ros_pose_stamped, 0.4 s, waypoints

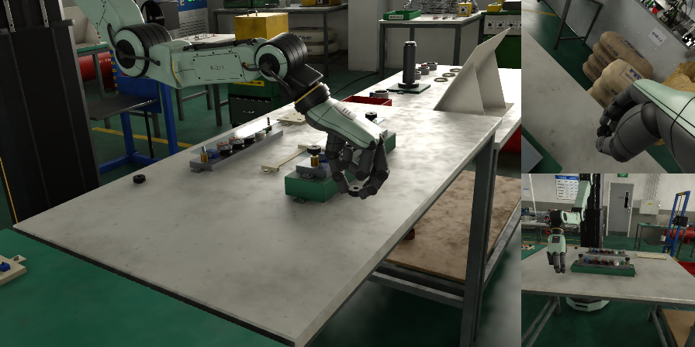R 821 104 61, 0 0 -100, 95 30 0, 19, tips 20 35 148, 30 74 150, 8 72 150, -13 51 67. Base. Camera 1269 -639 435, -63 69 -37, 76 65 -6
pose: {position: {x: 0.8207, y: 0.1042, z: 0.0606}, orientation: {x: -0.591, y: -0.807, z: -0.001, w: 0.000}}
gripper: {position: 0.0187}
thumb: {thumb_x: 0.0199, thumb_y: 0.0355, thumb_z: 0.1484}
index: {index_x: 0.0303, index_y: 0.0742, index_z: 0.1497}
middle: {middle_x: 0.0078, middle_y: 0.0722, middle_z: 0.1501}
ring: {ring_x: -0.0134, ring_y: 0.0513, ring_z: 0.0674}
base: {forward: 0.0000, left: 0.0000, turn_left: 0.000}

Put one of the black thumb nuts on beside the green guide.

pose: {position: {x: 0.8149, y: 0.1072, z: 0.1501}, orientation: {x: -0.586, y: -0.811, z: -0.001, w: 0.000}}
gripper: {position: 0.0041}
thumb: {thumb_x: 0.0207, thumb_y: 0.0476, thumb_z: 0.1454}
index: {index_x: 0.0302, index_y: 0.0696, index_z: 0.1488}
middle: {middle_x: 0.0074, middle_y: 0.0659, middle_z: 0.1472}
ring: {ring_x: -0.0133, ring_y: 0.0505, ring_z: 0.0678}
base: {forward: 0.0001, left: 0.0000, turn_left: 0.000}
